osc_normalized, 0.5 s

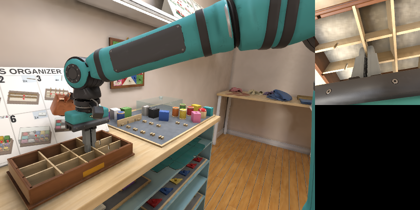R 683 -32 888, 0 0 -100, 37 93 0, 3. Camera 365 355 1136, 27 -94 -22, -96 -28 4

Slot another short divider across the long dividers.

[-0.002, 0.001, -0.027, 0.000, 0.000, 0.000, 1.00]
